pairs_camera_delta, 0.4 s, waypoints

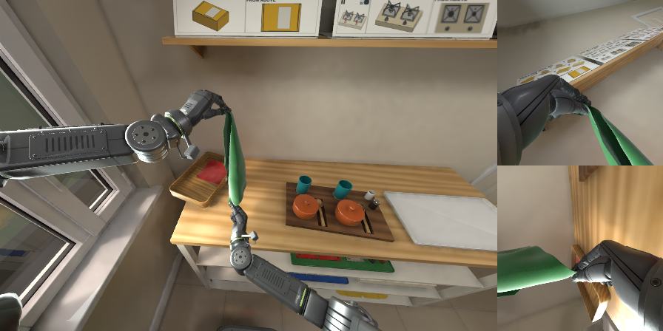R -61 152 650, -52 -82 25, 41 2 91, 0, tips 11 34 106, 20 41 105, 4 42 107, -8 35 47, -18 35 43. L -65 -148 444, 55 -11 82, -29 90 32, 0, tips 13 -37 105, 24 -43 106, 5 -40 105, -8 -36 47, -18 -35 42. Base. Head 4 42. Camera 1528, 0 -74 -67

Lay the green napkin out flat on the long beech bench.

R: position x=+12 y=-9 z=+0 rotation rx=+2.0 ry=+1.1 rz=-2.2 thumb thumb_x=+5 thumb_y=+25 thumb_z=-9 index index_x=-3 index_y=-11 index_z=-5 middle middle_x=+0 middle_y=-13 middle_z=-7 ring ring_x=+0 ring_y=+0 ring_z=+0 little little_x=+1 little_y=+0 little_z=+0 | L: position x=-4 y=+3 z=+5 rotation rx=-1.6 ry=+1.1 rz=-1.2 thumb thumb_x=+3 thumb_y=-28 thumb_z=-12 index index_x=-7 index_y=+12 index_z=-5 middle middle_x=-1 middle_y=+12 middle_z=-7 ring ring_x=-1 ring_y=+1 ring_z=+0 little little_x=+1 little_y=+1 little_z=+1
